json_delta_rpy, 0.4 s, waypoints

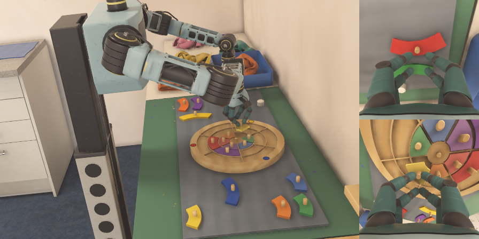R 420 50 93, 5 16 -99, -92 -37 -11, 7, tips 19 -13 130, 19 11 131, -19 6 128, -19 -6 129. L 443 404 61, 0 0 -100, 14 99 0, 23, tips 19 20 131, 19 -19 131, -19 -19 131, -19 19 131. Base. Camera 218 -1324 812, -1 89 -45, 99 -4 -10

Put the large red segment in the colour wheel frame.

{"right": {"position": {"x": 0.2, "y": -2.4, "z": -0.8}, "rotation": {"roll": 0.1, "pitch": -0.1, "yaw": -0.1}, "grip": 0.00, "thumb": {"thumb_x": 0.0, "thumb_y": 5.5, "thumb_z": -2.0}, "index": {"index_x": 0.0, "index_y": -9.7, "index_z": -4.1}, "middle": {"middle_x": 0.0, "middle_y": -4.1, "middle_z": -2.0}, "ring": {"ring_x": 0.0, "ring_y": 4.8, "ring_z": -2.0}}, "left": {"position": {"x": 0.4, "y": -2.2, "z": 0.1}, "rotation": {"roll": 0.1, "pitch": 0.0, "yaw": 0.0}, "index": {"index_x": 0.0, "index_y": -0.1, "index_z": 0.0}, "middle": {"middle_x": 0.0, "middle_y": -0.1, "middle_z": 0.0}, "ring": {"ring_x": 0.0, "ring_y": -0.2, "ring_z": -0.1}}, "base": {"forward": -0.1, "left": -0.1, "turn_left": 0.0}}
